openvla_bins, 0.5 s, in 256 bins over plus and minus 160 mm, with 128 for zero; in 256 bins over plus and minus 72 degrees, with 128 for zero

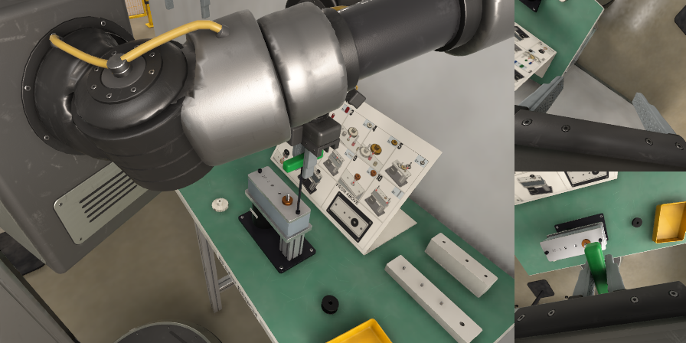R 87 -8 658, 0 74 68, 54 57 -62, 17. L -177 -412 883, 0 73 68, -83 -37 41, 110. Base. Camera 1554, 0 -73 -68

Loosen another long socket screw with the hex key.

128 130 130 128 128 128 0 128 128 128 128 128 128 255 128 128 128
